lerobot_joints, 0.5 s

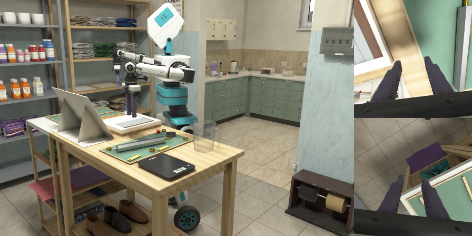R joints 101 76 -86 116 -81 102 -128, 379 -361 177, 0 0 -100, 19 98 0, 38. L joints 101 79 -92 97 93 -98 35, 417 470 151, 1 -1 -100, -30 95 -1, 49. Torso joints 405. Base. Camera 688 2078 572, -30 -92 -26, -95 31 1
{"right_j1.pos": 100.9, "right_j2.pos": 75.6, "right_j3.pos": -85.5, "right_j4.pos": 115.5, "right_j5.pos": -81.2, "right_j6.pos": 102.4, "right_j7.pos": -128.3, "right_grip.pos": 30, "left_j1.pos": 101.3, "left_j2.pos": 79.3, "left_j3.pos": -92.2, "left_j4.pos": 96.6, "left_j5.pos": 93.4, "left_j6.pos": -97.9, "left_j7.pos": 34.9, "left_grip.pos": 38, "t1.pos": 404.6, "forward.pos": 0.0, "left.pos": 0.0, "turn_left.pos": 0.0}

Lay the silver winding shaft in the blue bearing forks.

{"right_j1.pos": 100.9, "right_j2.pos": 75.6, "right_j3.pos": -85.5, "right_j4.pos": 115.5, "right_j5.pos": -81.3, "right_j6.pos": 102.4, "right_j7.pos": -128.3, "right_grip.pos": 30, "left_j1.pos": 96.5, "left_j2.pos": 91.1, "left_j3.pos": -92.3, "left_j4.pos": 90.5, "left_j5.pos": 90.0, "left_j6.pos": -94.1, "left_j7.pos": 14.4, "left_grip.pos": 38, "t1.pos": 404.6, "forward.pos": 0.0, "left.pos": 0.0, "turn_left.pos": 0.0}
